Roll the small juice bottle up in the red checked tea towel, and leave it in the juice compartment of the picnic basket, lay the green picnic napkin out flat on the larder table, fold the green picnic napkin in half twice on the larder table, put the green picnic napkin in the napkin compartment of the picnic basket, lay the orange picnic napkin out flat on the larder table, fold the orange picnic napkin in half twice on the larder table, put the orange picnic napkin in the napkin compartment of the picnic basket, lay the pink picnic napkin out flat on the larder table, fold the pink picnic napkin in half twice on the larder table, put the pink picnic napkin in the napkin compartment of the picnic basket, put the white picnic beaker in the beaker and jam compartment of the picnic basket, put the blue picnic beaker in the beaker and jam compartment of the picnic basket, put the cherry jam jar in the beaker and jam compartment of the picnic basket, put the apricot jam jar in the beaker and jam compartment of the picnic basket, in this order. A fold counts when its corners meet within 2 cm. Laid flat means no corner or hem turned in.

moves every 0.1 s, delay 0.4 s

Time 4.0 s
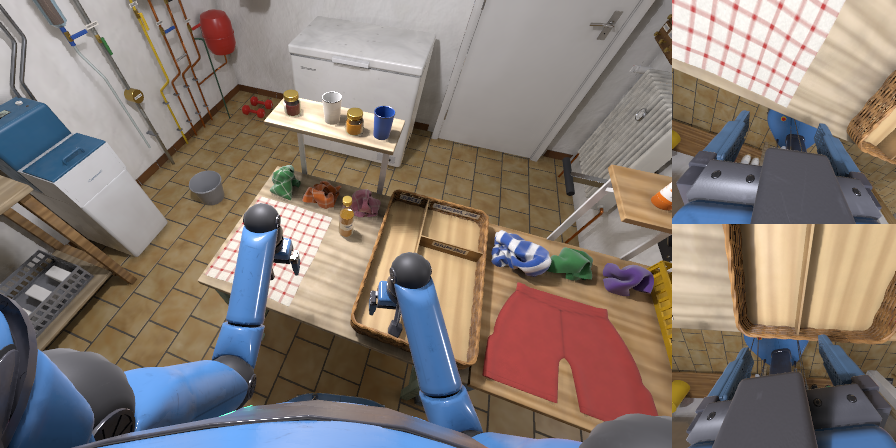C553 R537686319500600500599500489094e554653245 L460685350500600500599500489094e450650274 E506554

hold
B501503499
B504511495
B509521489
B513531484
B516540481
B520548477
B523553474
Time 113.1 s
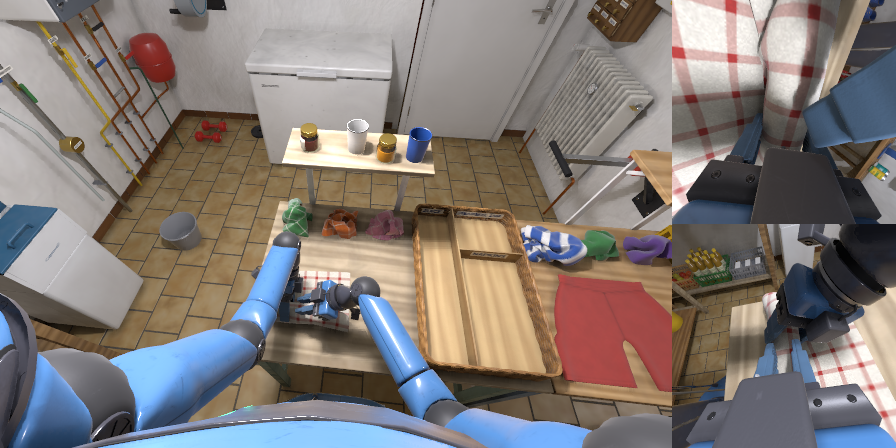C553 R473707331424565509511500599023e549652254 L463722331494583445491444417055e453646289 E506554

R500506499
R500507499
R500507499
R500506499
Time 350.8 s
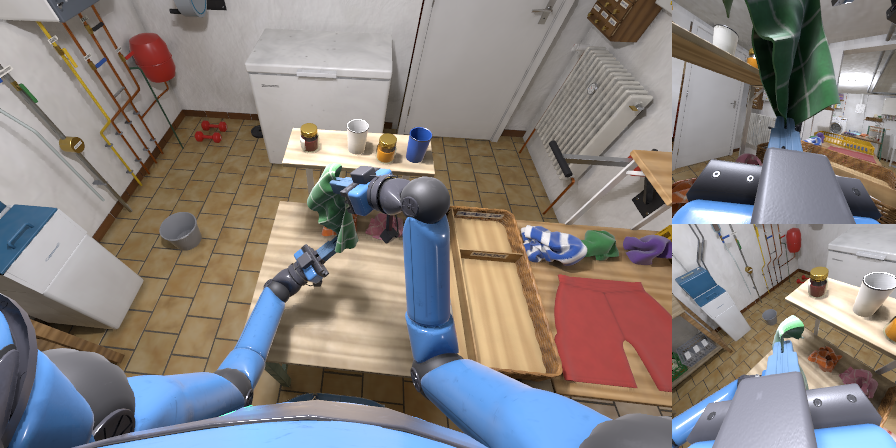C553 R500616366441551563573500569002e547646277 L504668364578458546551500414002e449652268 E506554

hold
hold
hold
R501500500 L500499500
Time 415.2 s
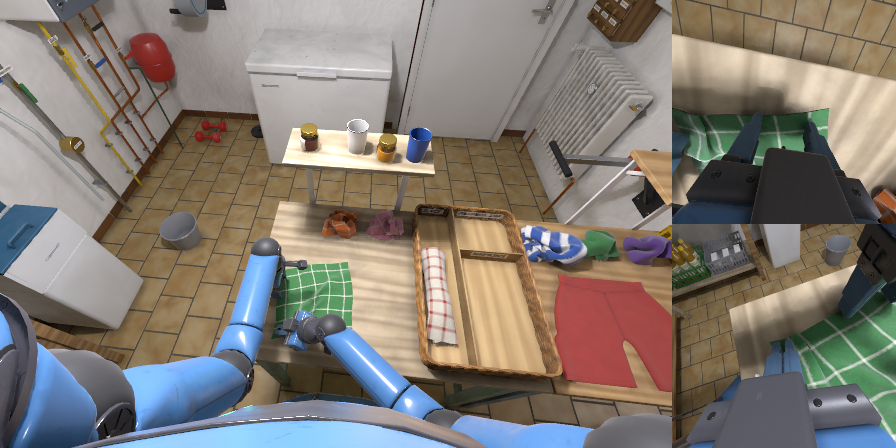C553 R457724318433572520528500596005e547652251 L454725354500600500511500599060e449650276 E506554

hold
hold
hold
R500500500
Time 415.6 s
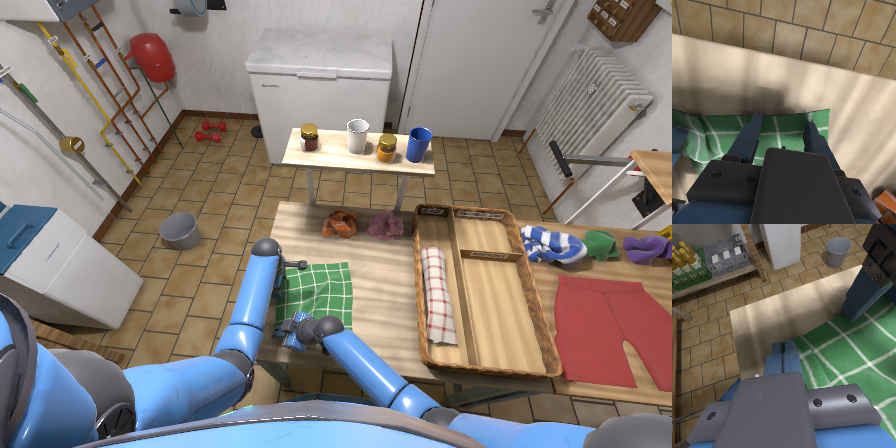C553 R456724318432571520528500596005e546652252 L454726354500600500511500599060e449650276 E506554

R500501500
R500502500
R500503500
R500504500
R500503500
R501503500
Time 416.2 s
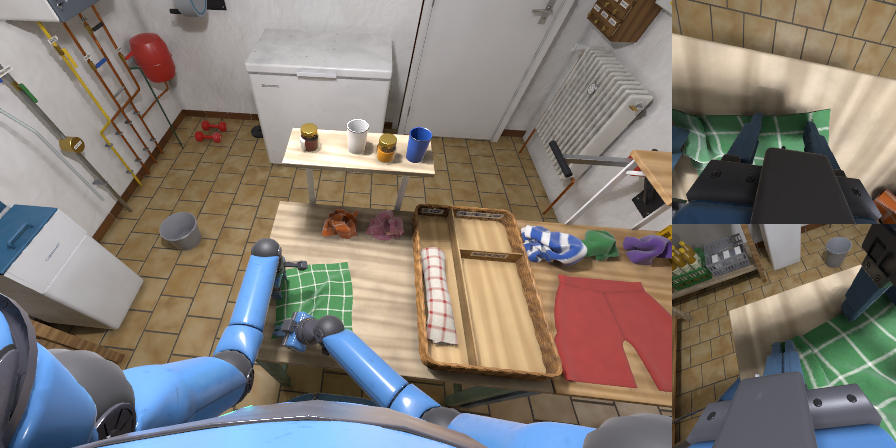C553 R456725318432571520528500596005e546652252 L454726354500600500511500599060e449650276 E506554

hold
hold
hold
L500501501
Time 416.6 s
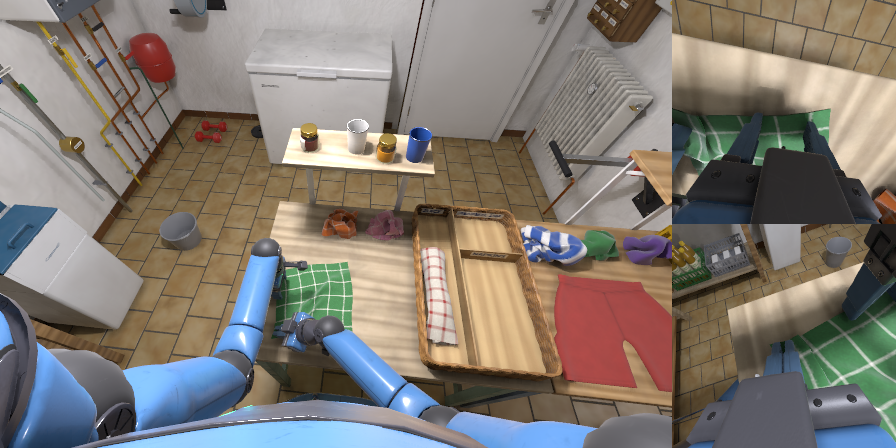C553 R456725318432571520528500596005e546652252 L454726354500600500511500599060e449650276 E506554

L500503501
L500504500
L500503500
L500503500
L500502501
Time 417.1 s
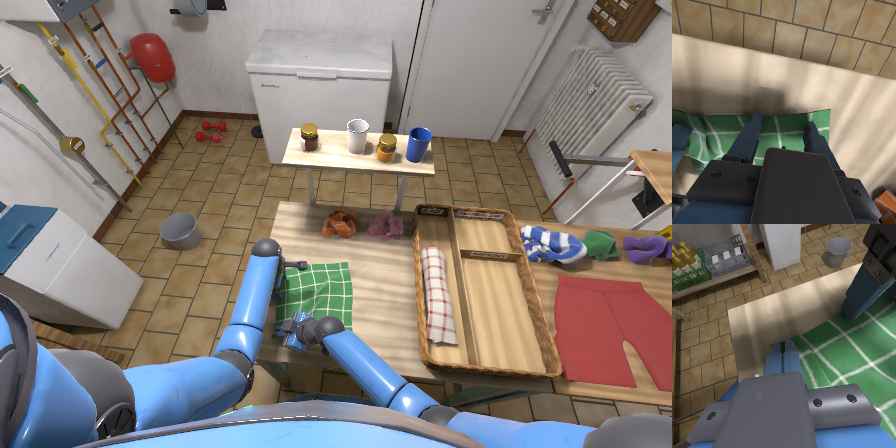C553 R456725318432571520528500596005e546652253 L454726354500600500511500599060e449650276 E506554

L500502501
hold
hold
hold
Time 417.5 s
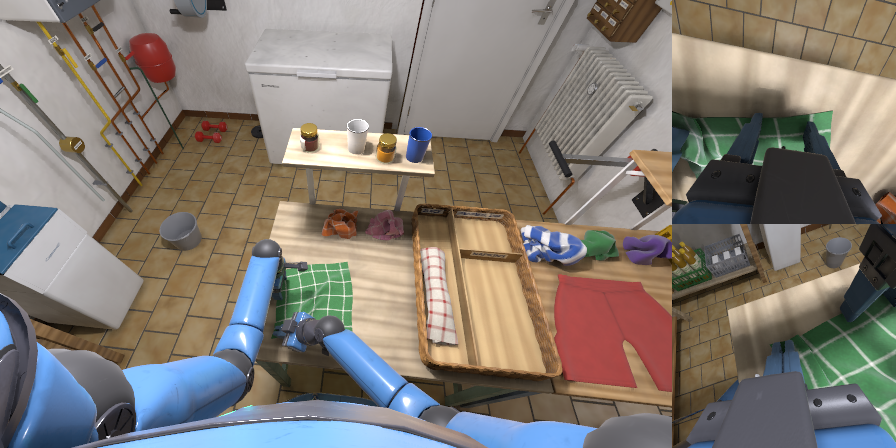C553 R456725318432571520528500596005e546652253 L454727354500600500511500599060e449650277 E506554

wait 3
L500501503
L501501505
L501502507
L501501507
L501501508
L502502509
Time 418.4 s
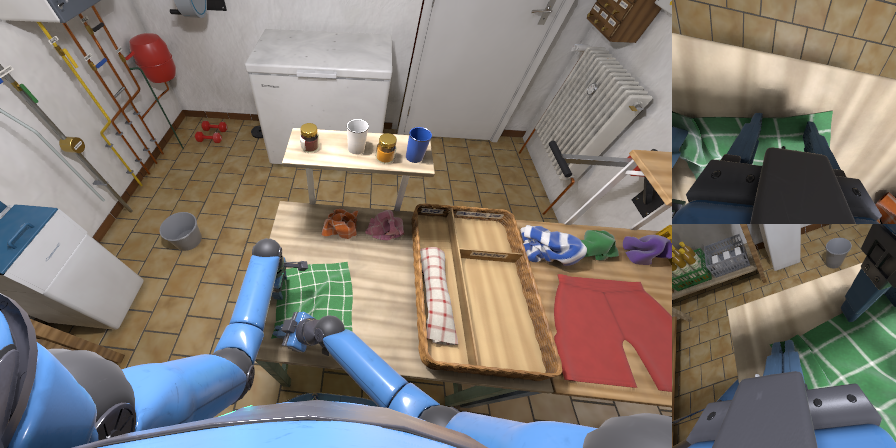C553 R456725319432571520528500596005e546652253 L454727355500600500511500599060e449650278 E506554

L502502509
L501501508
L501501508
L501501507
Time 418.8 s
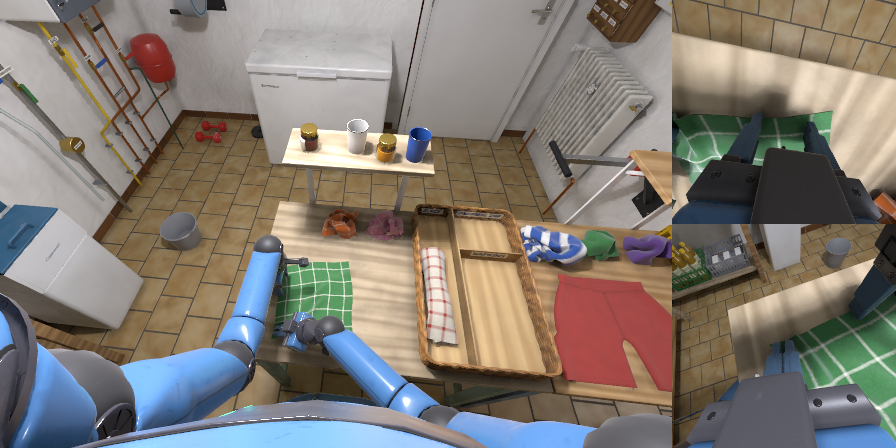C553 R456725319432571520528500596005e546652253 L455727359500600500511500599060e449649282 E506554

L501502505
L501502504
L500501502
hold
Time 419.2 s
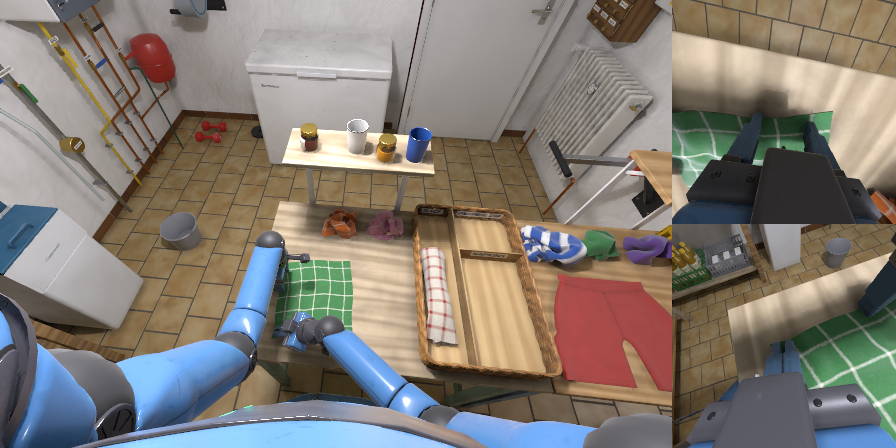C553 R456725318432571520528500596005e546652253 L456727361500600500511500599060e450648285 E506554

hold
R501503500500500499540 L500501501500500500496
R501502500500500499540 L500500501
R502499500500500499540 L500497501500500500496
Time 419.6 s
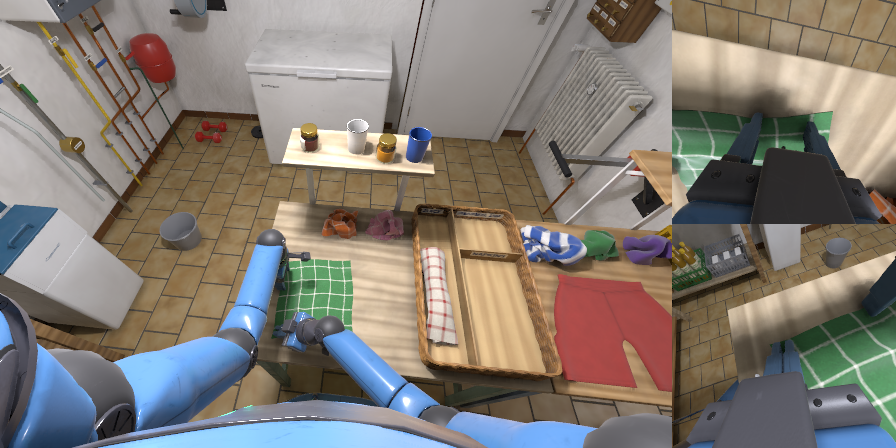C553 R456725319432571520528500596005e546652253 L456727362500600500511500599060e450647286 E506554

R502496500500500500540 L499494500
R504490500500500500536 L499489500
R507486500499500499500 L499486499
R511486503499500497500 L500486498500499500500
R515488506499499495500 L499489497
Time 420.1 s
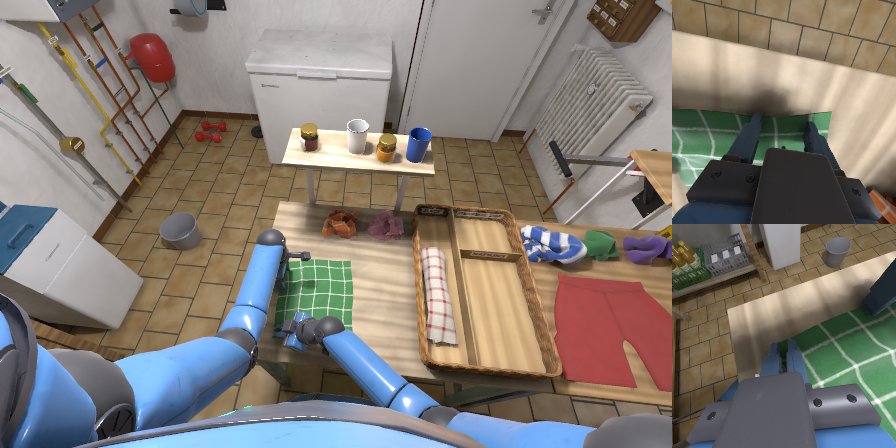C553 R457725318432571520528500596027e546652252 L456726362500600500511500599056e450647285 E506554

R520491510499498492500 L499492495500499500500
R524492513498497490500 L498495494500498500500
R528492515497497488500 L498496493500498500500
R531492516497497487500 L498496492500498500500
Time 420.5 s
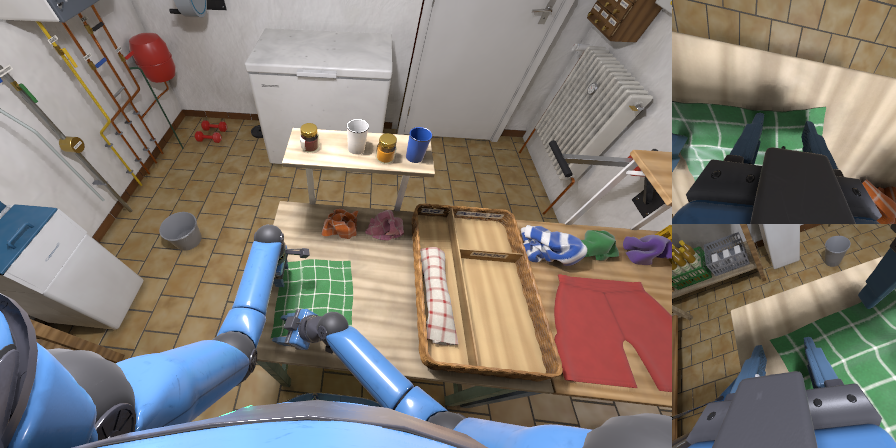C553 R460719319435573519528500596056e549652250 L456721362500600500510500599056e450648284 E506554

R533491517497496486500 L498496491500498500500
R533491518498496486500 L498496491500497500500
R531493517498497487500 L498496492
R529493516497497488500 L498496492500498500500
